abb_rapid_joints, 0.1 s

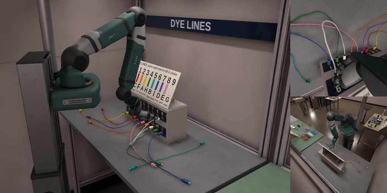R joints -23 57 142 -62 -121, 429 120 148, 91 -17 -38, -18 67 -72, 1, tips 15 35 123, 17 58 125, 6 45 63. Torso joints 878. Base. Camera 118 -1139 737, 19 92 -34, 98 -21 -1
MoveAbsJ [-23.5,56.9,142.1,-61.6,-121.1], vmax, fine, tool0;
g_MoveTo 0.9;
Set_thumb [14.6,35.3,123.2];
Set_index [16.7,57.7,124.6];
Set_middle [6.4,44.7,63.2];
Set_torso [878.4];
Set_base [0.0,0.0,0.0];

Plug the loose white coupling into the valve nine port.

MoveAbsJ [-23.4,57.2,141.1,-61.5,-121.1], vmax, fine, tool0;
g_MoveTo 0.0;
Set_thumb [17.4,59.5,113.2];
Set_index [20.9,31.5,111.7];
Set_middle [6.4,44.8,63.1];
Set_base [0.2,0.0,0.0];
